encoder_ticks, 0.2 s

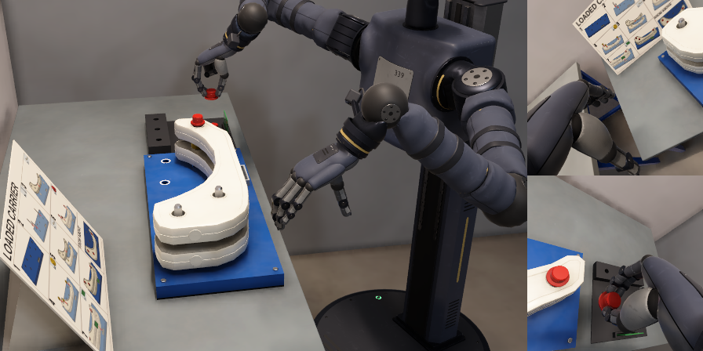R joints 119 78 -103 137 -112 103 -82, 407 -354 198, 0 -1 -100, 71 -71 1, 19, tips 15 30 124, 23 63 125, 6 64 125, -10 43 56, -22 42 51. L joints 67 55 -30 92 72 -93 4, 578 355 257, 0 0 -100, -94 35 0, 96, tips 15 12 123, 21 -106 124, 4 -106 125, -13 -107 122, -28 -104 102. Torso joints 624. Base. Camera 1198 1229 903, -45 -76 -47, -86 51 1
3398,2936,871,3610,770,3226,1113,19,15,30,124,23,63,125,6,64,125,-10,43,56,-22,42,51,2808,2674,1704,3100,2869,992,2089,96,15,12,123,21,-106,124,4,-106,125,-13,-107,122,-28,-104,102,624,0,0,2048

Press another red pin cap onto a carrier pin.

3375,2845,890,3590,787,3182,1114,4,15,37,122,23,59,124,6,60,124,-11,43,56,-21,42,51,2808,2674,1704,3100,2870,992,2089,96,15,12,123,21,-106,124,4,-106,125,-13,-107,122,-28,-104,102,624,0,0,2048
